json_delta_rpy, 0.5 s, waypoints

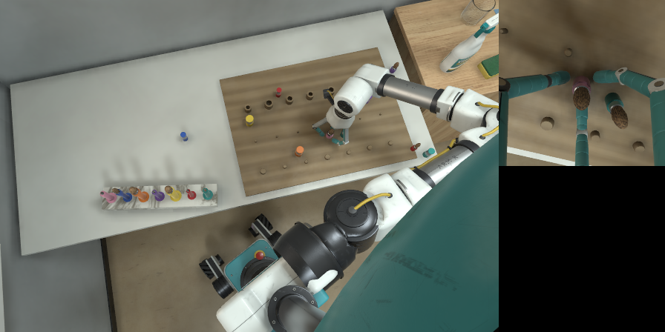R 260 -481 22, 0 0 -100, -60 -80 0, 34, tips 0 -23 199, 20 12 200, -21 12 199. Base. Camera 91 1 1212, 20 -16 -97, -62 -79 0

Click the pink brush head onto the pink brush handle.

{"arm": {"position": {"x": 0.0, "y": 0.0, "z": 0.1}, "grip": 0.01, "thumb": {"thumb_x": 0.0, "thumb_y": 20.2, "thumb_z": -4.9}, "index": {"index_x": -22.4, "index_y": -13.4, "index_z": -6.9}, "middle": {"middle_x": 22.1, "middle_y": -13.1, "middle_z": -5.8}}, "base": {"forward": 0.0, "left": -0.1, "turn_left": 0.0}}
